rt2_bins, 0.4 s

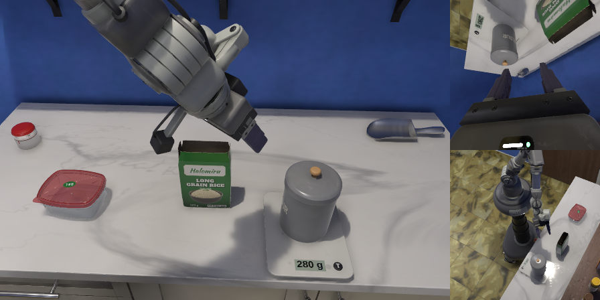R 477 114 287, 59 4 -81, -4 100 1, 60. Camera 154 -195 628, 52 56 -65, 74 -68 0

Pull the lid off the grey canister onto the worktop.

0 166 83 94 127 89 131 92
